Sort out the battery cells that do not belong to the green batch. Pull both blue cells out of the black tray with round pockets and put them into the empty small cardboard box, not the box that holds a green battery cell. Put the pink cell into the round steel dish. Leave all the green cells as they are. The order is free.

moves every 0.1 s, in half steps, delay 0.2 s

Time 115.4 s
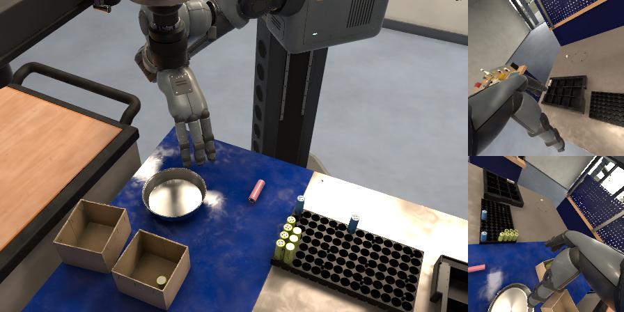C546 R482646404501600500537500407096t517487622i529606624m506607625r482607621e451659488 L611614396499600501464499593096t517513622i529394623m506393625r482393621e659586485

hold
R500494500 L500496500
R500482500e500482500 L500482500e500482500
R500466500e501466502 L500466500e500464500
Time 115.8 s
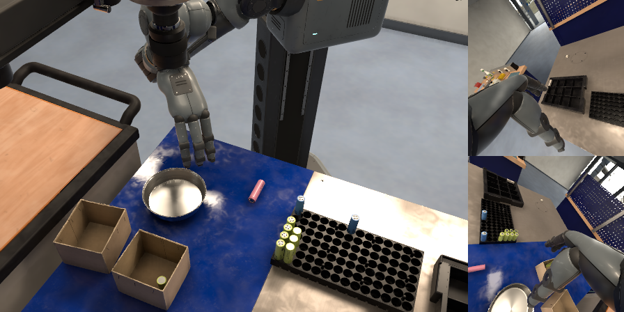C546 R482646404501600500537500407096t517487622i529606624m506607625r482607621e451659488 L612614396499600501464499593096t517513622i529394623m506393625r482393621e659586485

R501454502e500454500 L499452503e500454500
R501446502e497452495 L499446503e498454501
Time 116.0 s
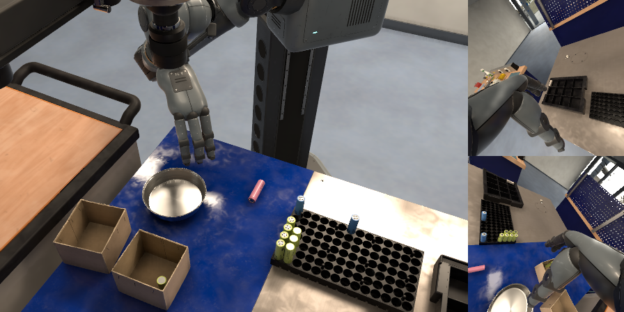C546 R482642404501600500537500407096t517487622i529606624m506607625r482607621e451656488 L611610395499600501464499593096t517513622i529394623m506393625r482393621e659582485

R500450500e498454496 L500450500e498456501
R500456500e499458498 L500456500e500458500
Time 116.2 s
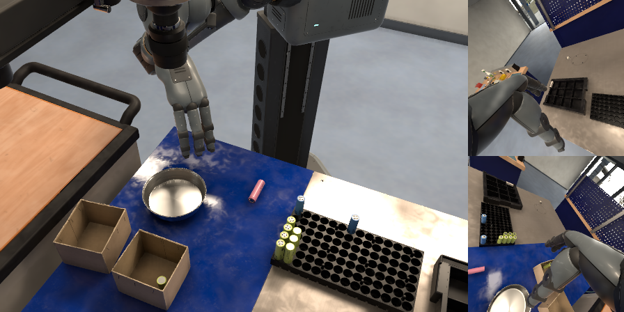C546 R482638404500600500537500407096t517487622i529606624m506607625r482607621e451653488 L611606396499600501464499593096t517513622i529394623m506393625r482393621e659580485

R500460500e500460500 L500460500e500460500
R500460500e500460500 L500460500e500460500
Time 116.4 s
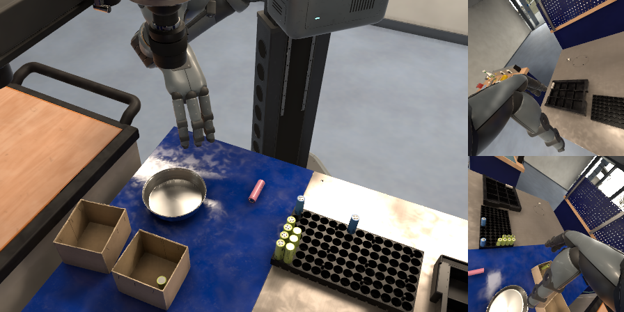C546 R482632404500600500537500407096t517487622i529606624m506607625r482607621e451648487 L611600396499600501464499593096t517513622i529394623m506393625r482393621e659575485

R500462500e501462502 L500464500e502460499
R501472502e504466509 L501474502e504464500
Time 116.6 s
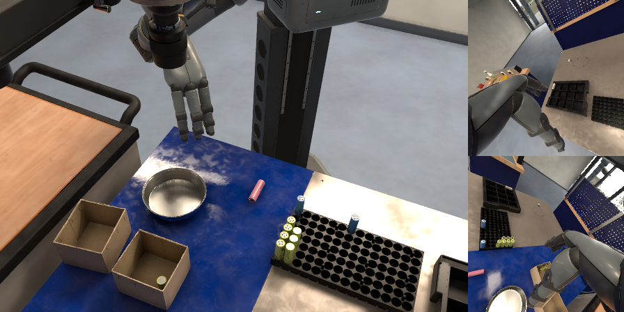C546 R482628404501600500537500407096t517487622i529606624m506607625r482607621e451644487 L611596396499600501464499593096t517513622i529394623m506393625r482393621e659570485

L502488499
L502498499
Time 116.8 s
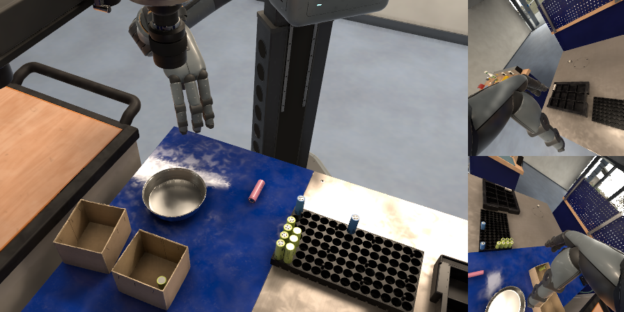C546 R482624404501600500537500407096t517487622i529606623m506607625r482607621e451639487 L611592396499600501464499593096t517513622i529394623m506393625r482393621e659566485

L500500500
hold
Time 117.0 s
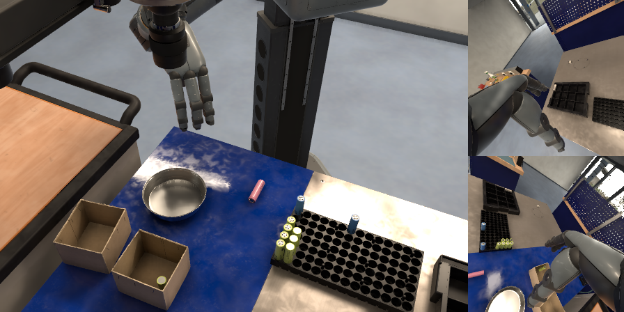C546 R482624405501600500537500407096t517487622i529606623m506607625r482607621e452637488 L612592396499600501464499593096t517513622i529394623m506393625r482393621e659563485

hold
hold
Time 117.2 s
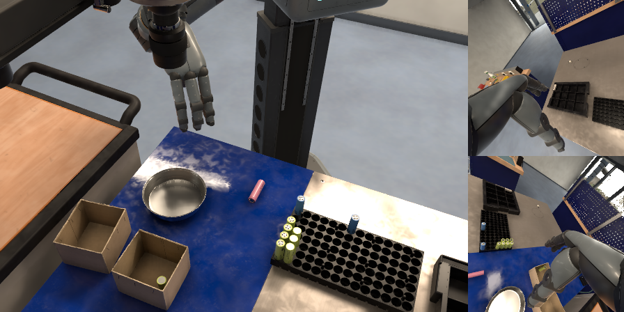C546 R482624404501600500537500407096t517487622i529606623m506607625r482607621e451637488 L611592396499600501464499593096t517513622i529394623m506393625r482393621e659564485

R500498500r500499500
Rr502480501
Rr504448488
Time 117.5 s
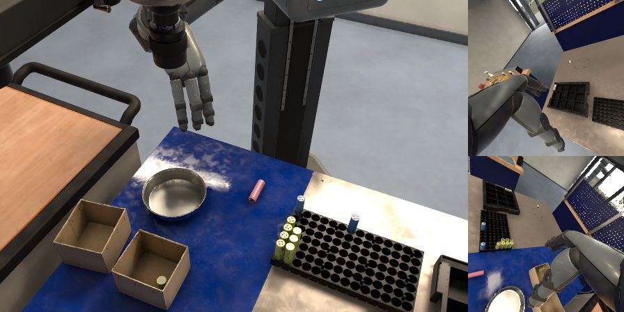C546 R482623405501600500537500407096t517487622i529606623m506607625r482607621e451637488 L611592396499600501464499593096t517513622i529394623m506393625r482393621e659564485

Rr505438458
Rr503458448
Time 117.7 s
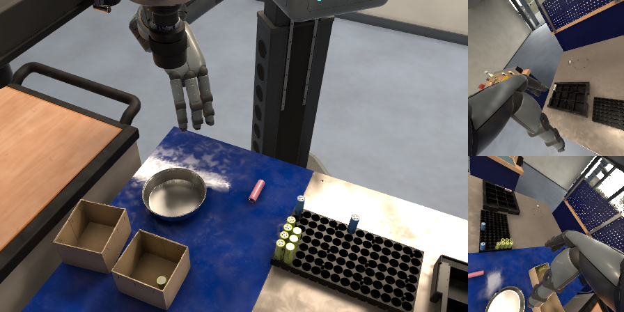C546 R482623404501600500537500407096t517487622i529606623m506607625r483594622e451637488 L611592396499600501464499593096t517513622i529394623m506393625r482393621e659564485

Rr501485460
hold
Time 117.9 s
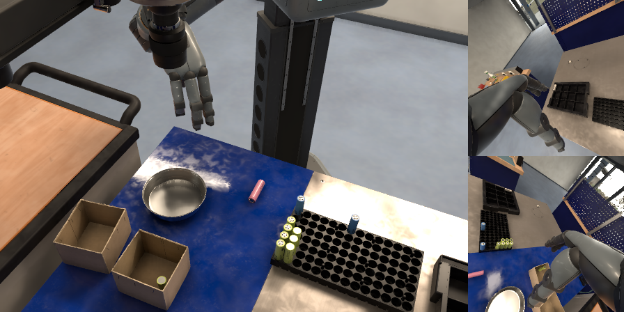C546 R482623404501600500537500407096t517487622i529606623m506607625r487545595e451637488 L611592396499600501464499593096t517513622i529394623m506393625r482393621e659564485

Rr500500495
R501502502t500503501i500498501m500497500r500500498
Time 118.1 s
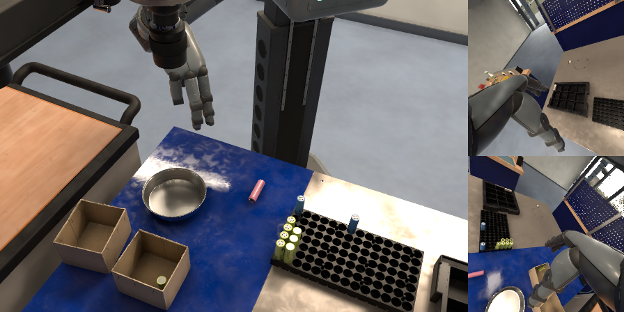C546 R482623404501600500537500407096t517487622i529606623m506607625r487540570e451637488 L611592396499600501464499593096t517513622i529394623m506393625r482393621e659564485

R507512505500494500500t500508502i499492501m500492500
R519528511500486500500t500512502i499489501m500488500
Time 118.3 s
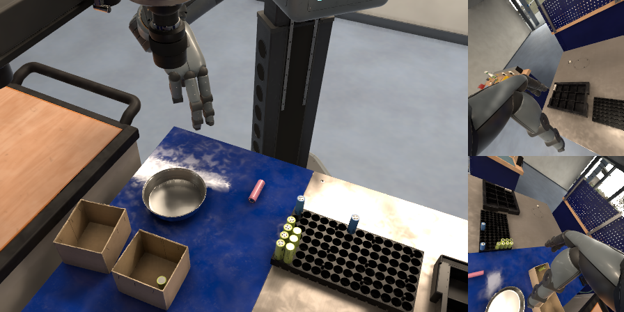C546 R482623404500600500537500407096t517487622i529606624m506607625r487540567e451637488 L611592396499600501464499593096t517513622i529394623m506393625r482393621e659564485

R534548519500476500500t500511501i499488500m500488500
R548566526500470500500t500511500i499489500m500488500
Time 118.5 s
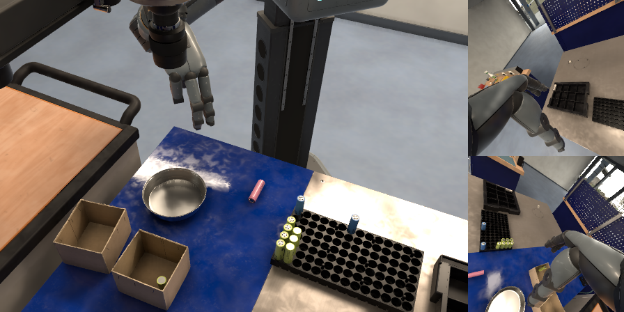C546 R483625405500600500540500408092t517492623i528600625m506601625r487540567e452639490 L611592396499600501464499593096t517513622i529394623m506393625r482393621e659564485

R555578531500466500500t500509500i499488500m500488500
R556586537500462500500t500510500i499488500m500488500
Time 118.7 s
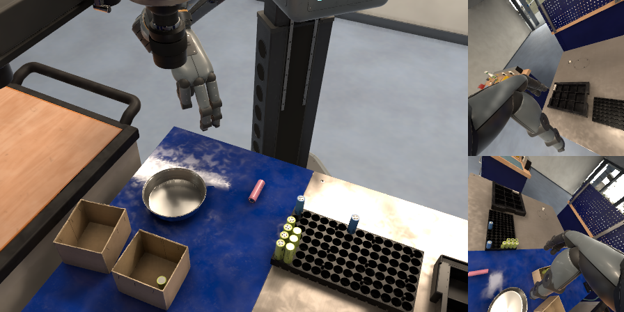C546 R486629407500600500546500411080t517498624i528594625m506595625r487540567e453640491 L611592396499600501464499593096t517513622i529394623m506393625r482393621e659564485

R558590537500462500500t500511500i499489500m500488500
R559592534499462498500t500510500i500495500m500495500
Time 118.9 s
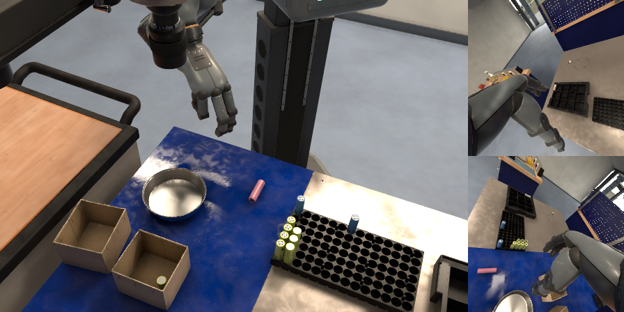C546 R492638410500600500557500418067t517504624i527587625m506588625r487540567e455643496 L611592396499600501464499593096t517513622i529394623m506393625r482393621e659564485

R557594535501462497500t500508500i500496500m500495500
R552594535502464499500t500506499i500495499m500495499r500500499
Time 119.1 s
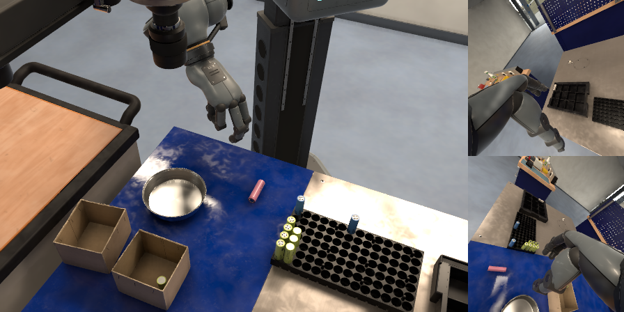C546 R500650415500600500571500429050t517512624i526578625m506579625r487540567e458647505 L611591396499600501464499593096t517513622i529394623m506393625r482393621e659564485

R545594534500466500500t500499500i500498500m500498500r500501500
R540594532500470500500t500503500i500498500m500498500r500501500
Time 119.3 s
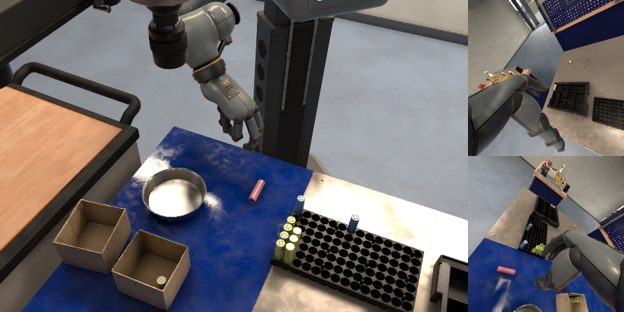C546 R506660418500600501580500440044t517517624i526577625m506577625r487540567e459648509 L611592396499600501464499593096t517513622i529394623m506393625r482393621e659564485

R535594526500476500500t499500500i500501500m500501500r500500501
R526590516499482498500t500501500
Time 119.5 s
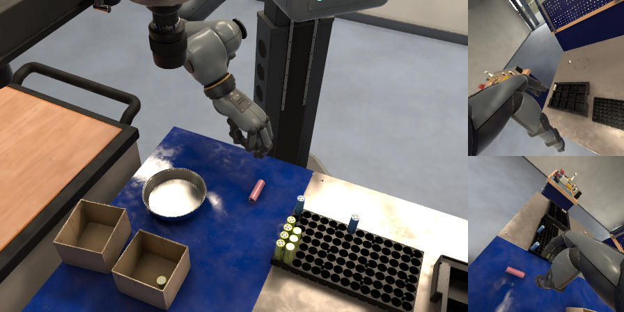C546 R510671422500600500587500450041t517518624i526575624m506575624r487540566e460648512 L611592396499600501464499593096t517513622i529394623m506393625r482393621e659564485

R513570509499490498500
R504550505500496500500
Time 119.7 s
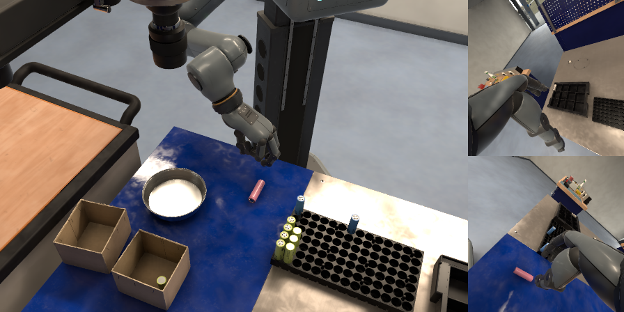C546 R514681424500600501591500458039t517519624i526575624m506575624r487541567e461649514 L611591396499600501464499593096t517513622i529394623m506393625r482393621e659564485

R501524502
hold
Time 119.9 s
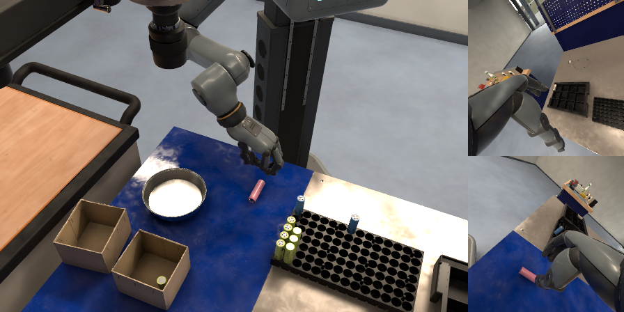C546 R515686425500600501592500460040t517519624i526575624m506575624r487540567e462649515 L611592396499600501464499593096t517513622i529394623m506393625r482393621e659564485

hold
hold
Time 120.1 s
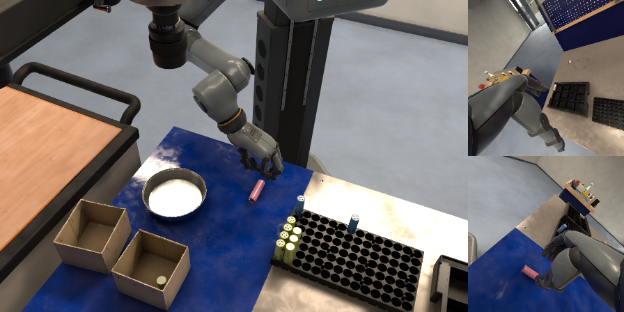C546 R515690425500600501592500461040t517519624i526575624m506575624r487540567e462649515 L611592396499600501464499593096t517513622i529394623m506393625r482393621e659564485

R500500500
R500510500
R500528496
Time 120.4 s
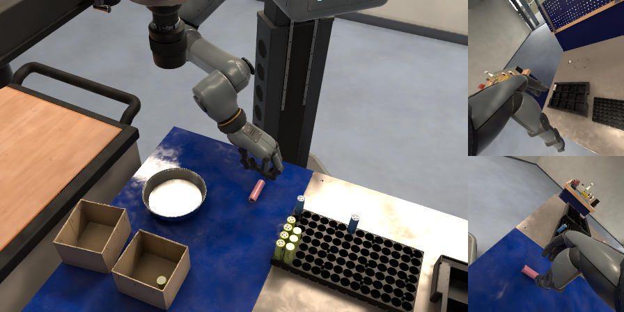C546 R515690425500600501592500461040t517519624i526575624m506575624r487540567e462649515 L611592396499600501464499593096t517513622i529394623m506393625r482393621e659564485

R497546495
R496564497e516514506
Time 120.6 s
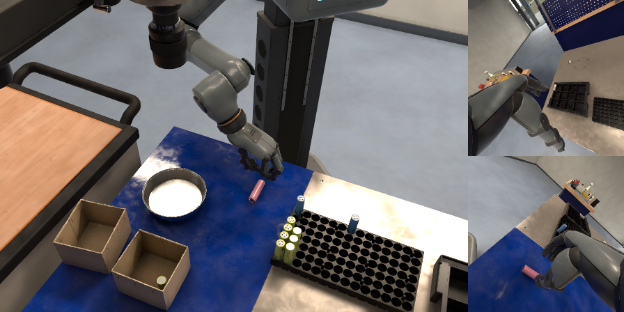C546 R515691425500600501592500460040t517519624i526575624m506575624r487540567e462650515 L611592396499600501464499593096t517513622i529394623m506393625r482393621e659564485

R497566499
R499552498
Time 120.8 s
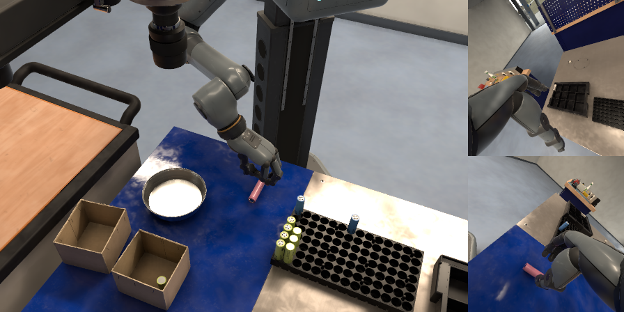C546 R515697424500600501592500460040t517519624i526575624m506575624r487540567e464651515 L611592396499600501464499593096t517513622i529394623m506393625r482393621e659564485

R500530500
R500512500
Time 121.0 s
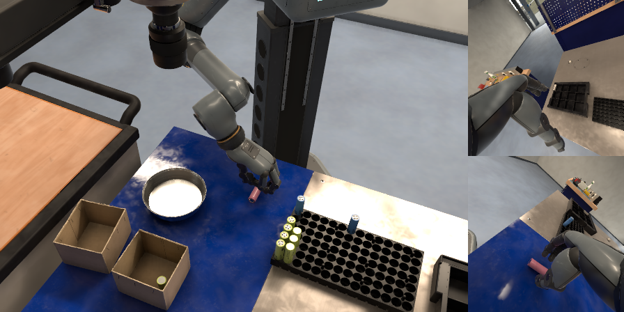C546 R514703424500600501592500460040t517519624i526575624m506575624r487540567e465652515 L611592396499600501464499593096t517513622i529394623m506393625r482393621e659564485

hold
hold
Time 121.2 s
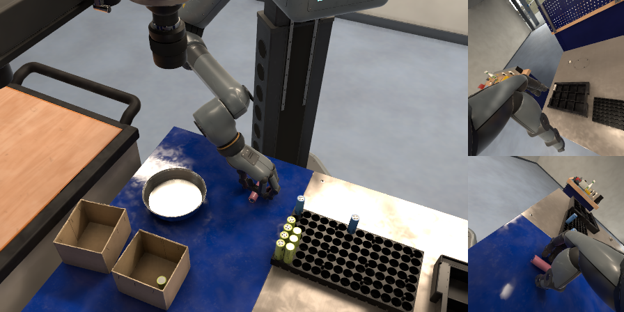C546 R515707424500600501592500460040t517519624i526575624m506575624r487540567e465652515 L611592396499600501464499593096t517513622i529394623m506393625r482393621e659564485

Rt500505500i500496501m500496501
hold
Rt500505500i500495500m500495500
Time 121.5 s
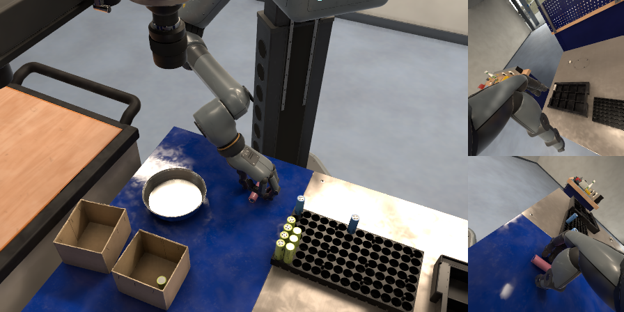C546 R515707424500600501592500460040t517519624i526575624m506575624r487540567e465652515 L611591396499600501464499593096t517513622i529394623m506393625r482393621e659564485

R500502500t500505500i499493500m500494500
Rt500505500i499493500m500494500
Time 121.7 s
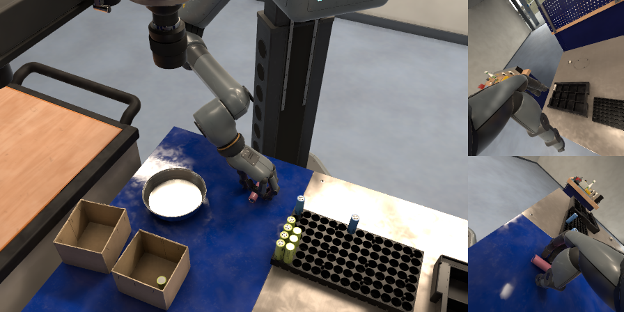C546 R515706424500600501592500460034t517522624i526572625m506572625r487540567e465652515 L611592396499600501464499593096t517513622i529394623m506393625r482393621e659564485

Ri499494500m500495500
R500494500t500505500i499493500m500494500
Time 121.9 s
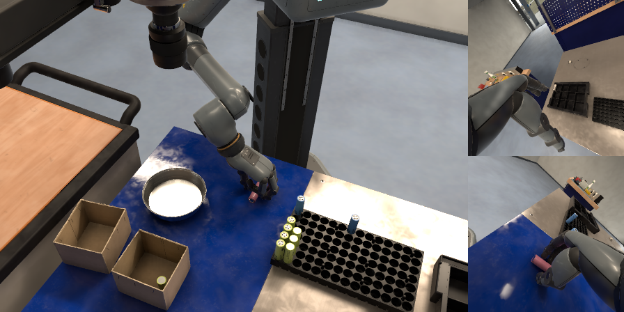C546 R514706424500600500592500460030t517523624i526570625m506570625r487540567e465652515 L611592396499600501464499593096t517513622i529394623m506393625r482393621e659564485

R498482501t500505500i499493500m500494500
R499466503t500505500i499493500m500494500
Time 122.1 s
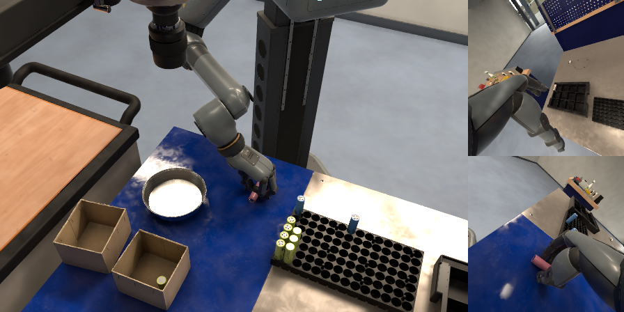C546 R515706424500600501592500460022t517527624i525565625m506565625r487540567e465652515 L611592396499600501464499593096t517513622i529394623m506393625r482393621e659564485

R501456502t500506499i499492499m500494499
R501462502t500506499i499492499m500494499
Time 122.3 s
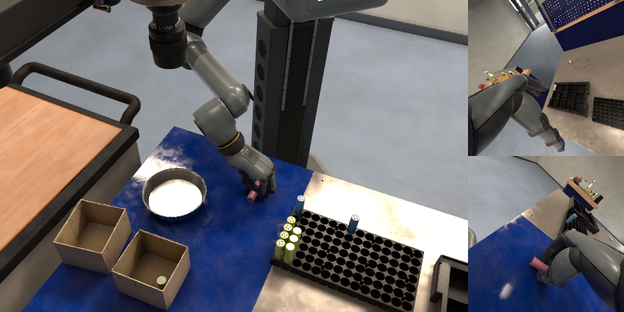C546 R514704424500600501592500460015t517530624i525560625m506561625r487540567e464651515 L611592396499600501464499593096t517513622i529394623m506393625r482393621e659564485

Rt500505500m500495500
R502496499m500495500
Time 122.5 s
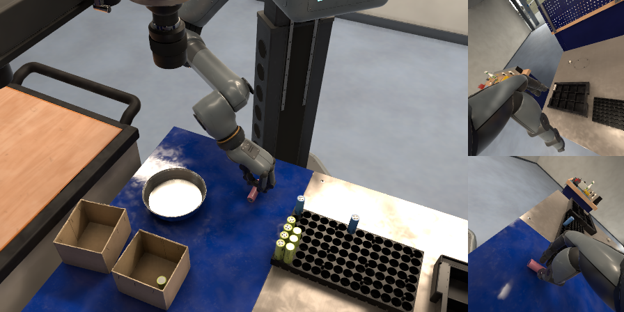C546 R514699424500600500592500460007t517533624i524556625m506558625r487540567e464651515 L611591396499600501464499593096t517513622i529394623m506393625r482393621e659564485

R499500498t500503500m500496500
Rt500505500
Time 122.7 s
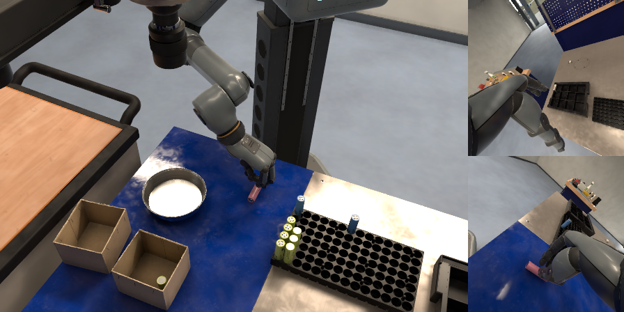C546 R514698424500600500592500460001t517536624i524552625m506555625r487540567e463651515 L611591396499600501464499593096t517513622i529394623m506393625r482393621e659564485

Rt500496500i501509500m500508500
Rt500489500i501513501m500514500
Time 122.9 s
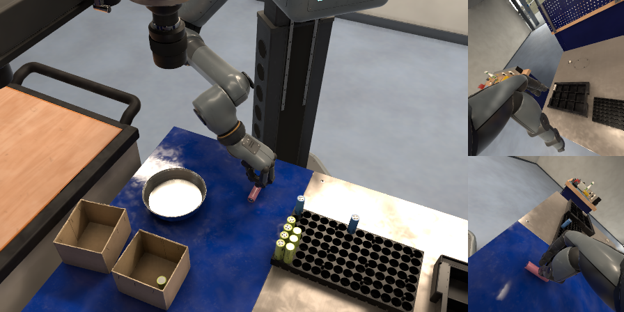C546 R514698424500600501592500460000t517537624i524552624m506552624r487540567e463651515 L611592396499600501464499593096t517513622i529394623m506393625r482393621e659564485

Rt500483499i501515500m500519500
Rt500484500i502517500m500516500
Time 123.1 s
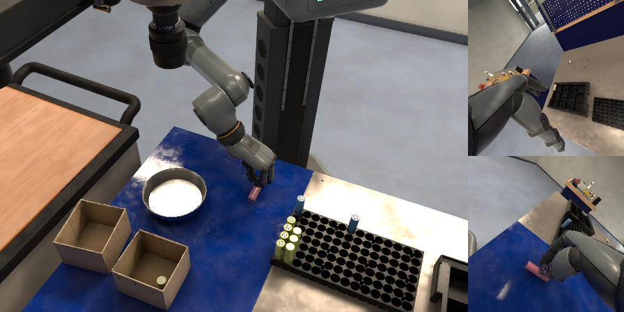C546 R514698424500600501592500460003t517537624i524556624m506556624r487540567e463651515 L611592396499600501464499593096t517513622i529394623m506393625r482393621e659564485

hold
hold
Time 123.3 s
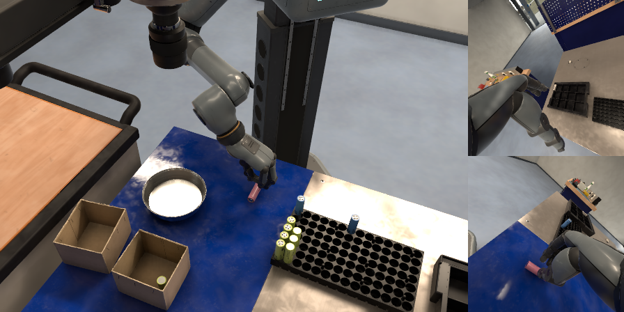C546 R514698424500600501592500460024t517526623i525565625m506568624r487540567e463651515 L611592396499600501464499593096t517513622i529394623m506393625r482393621e659564485

Ri500502500
hold
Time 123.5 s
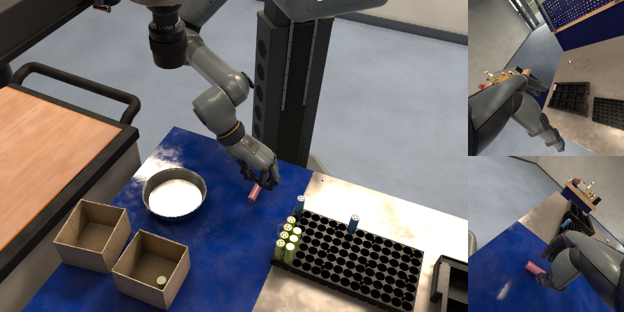C546 R514698424500600501592500460036t517520624i526573625m506573624r487540567e463651515 L611592396499600501464499593096t517513622i529394623m506393625r482393621e659564485

hold
hold
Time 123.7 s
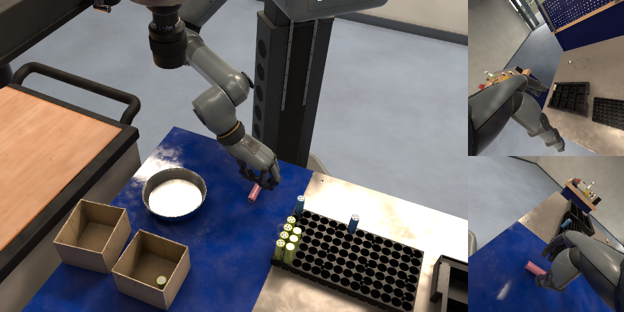C546 R514698424500600501592500460040t517518624i526575625m506575624r487540567e463651515 L611592396499600501464499593096t517513622i529394623m506393625r482393621e659564485

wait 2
R500508500
R498524501500498500500
R498536501
R497538499
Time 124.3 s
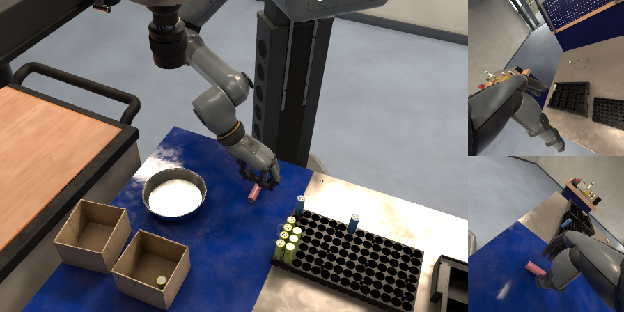C546 R514699424500600501592500461040t517518624i526575625m506575624r487540567e464651515 L611592396499600501464499593096t517513622i529394623m506393625r482393621e659564485

R497530499
hold
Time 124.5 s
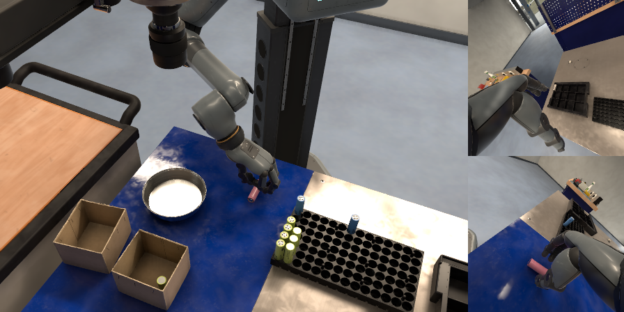C546 R514702424500600501592500461040t517518624i526575625m506575624r487540567e464651515 L611592396499600501464499593096t517513622i529394623m506393625r482393621e659564485

hold
hold
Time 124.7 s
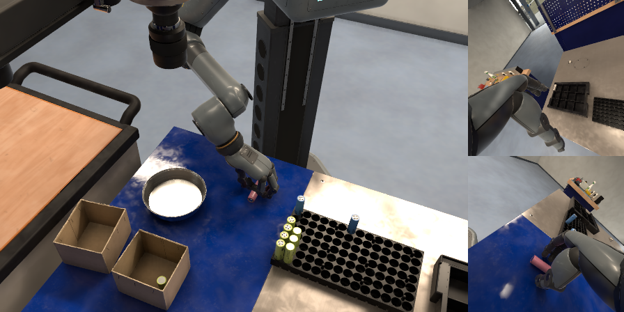C546 R514706424500600501592500461040t517518624i526575625m506575624r487540567e464651515 L611592396499600501464499593096t517513622i529394623m506393625r482393621e659564485

Rt500506500i500495500m500495500
hold
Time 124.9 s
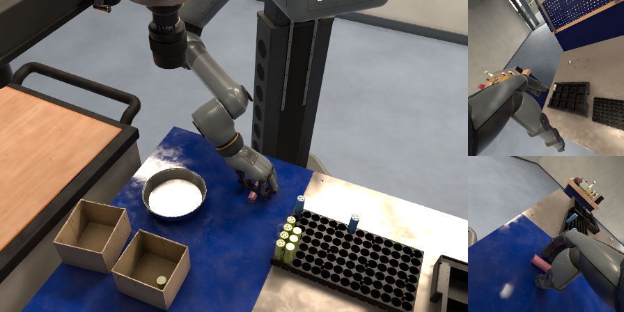C546 R514706424500600500592500461040t517518624i526575625m506575624r487540567e464651515 L611592396499600501464499593096t517513622i529394623m506393625r482393621e659564485

Rt500506500i500495500m500495500
Rt500505500i500495500m500495500
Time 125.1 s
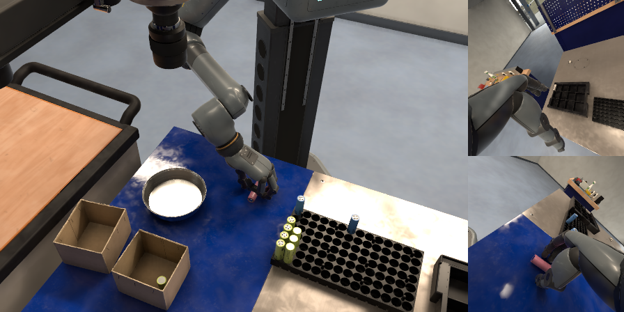C546 R514706424500600500592500461033t517522624i526571625m506571624r487540567e464651515 L611592396499600501464499593096t517513622i529394623m506393625r482393621e659564485

Rt500505500i500495500m500495500
Rt500504500i500495500m500495500
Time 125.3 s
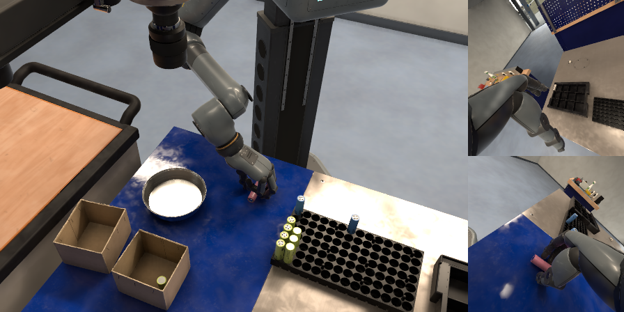C546 R514706424500600501592500461027t517525624i526569625m506569624r487540567e464651515 L611592396499600501464499593096t517513622i529394623m506393625r482393621e659564485

Rt500504500i500495500m500495500
Rt500505500i500495500m500495500
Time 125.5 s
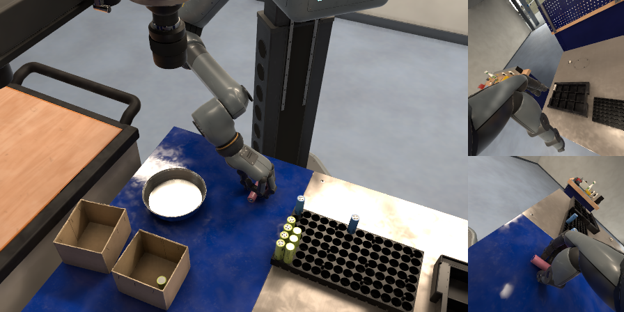C546 R514706424500600501592500461021t517528624i525566625m506565624r487540567e464651515 L611592396499600501464499593096t517513622i529394623m506393625r482393621e659564485

Rt500505500i500495500m500495500
Rt500500499i499495500m500499500
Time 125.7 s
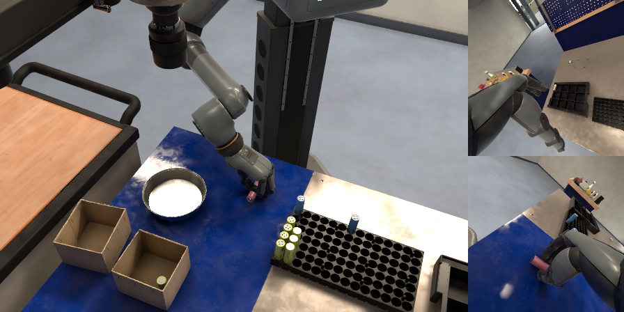C546 R514706424500600501592500461017t517530624i525563625m506563625r487540567e464651515 L611592396499600501464499593096t517513622i529394623m506393625r482393621e659564485

Rt501510497i500496498m500496498r500500499
Rt502520493i499492497m500492496r500500497
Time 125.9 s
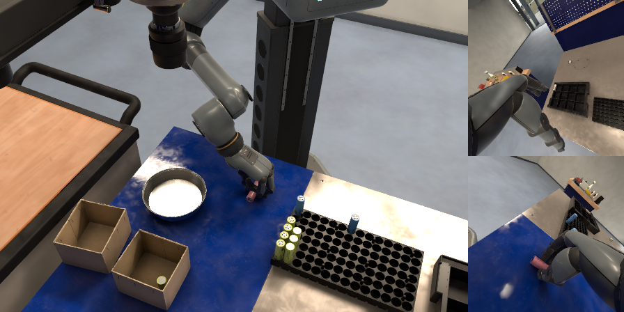C546 R514706424500600500592500461015t517530624i525561625m506562625r487540567e464651515 L611592396499600501464499593096t517513622i529394623m506393625r482393621e659564485

Rt503528489i499489495m500489494
Rt503525491m500489495r500500497
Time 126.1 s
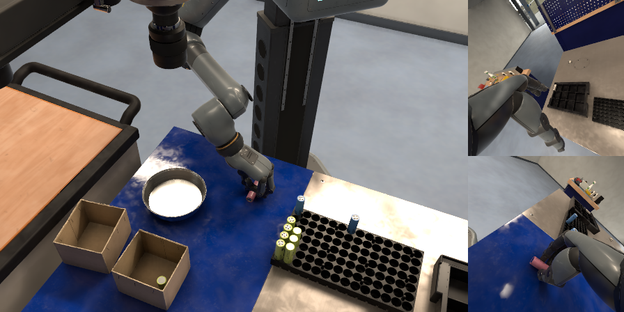C546 R514706424500600501592500461013t517531623i525561625m506561624r487540566e464651515 L611592396499600501464499593096t517513622i529394623m506393625r482393621e659564485

Ri499487495m500488495r500500497
R500494500r500500497
